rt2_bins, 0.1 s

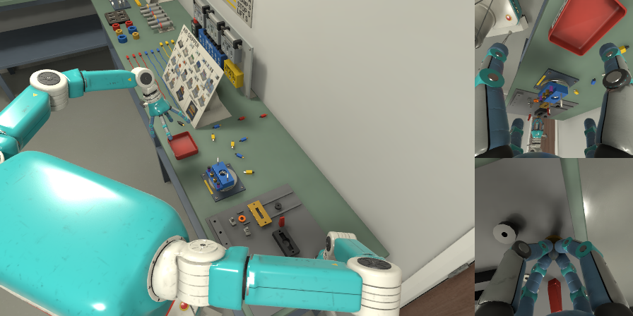R 315 -548 24, 0 0 -100, -98 17 0, 9, tips 0 -11 124, 11 0 123, 0 11 124, -12 0 123. L 567 137 167, -8 -44 -90, 81 49 -32, 126, tips 0 73 123, 73 0 123, 0 -73 123, -73 0 123. Base. Camera -145 -409 1057, 59 22 -77, 39 -92 3

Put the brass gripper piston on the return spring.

0 128 128 128 128 128 128 255 128 130 127 126 128 127 128 126 127 131 128 127 128 128 128 128 128 128 0 128 128 128 128 128 128 128 128 128 128 128 128 128 128 128
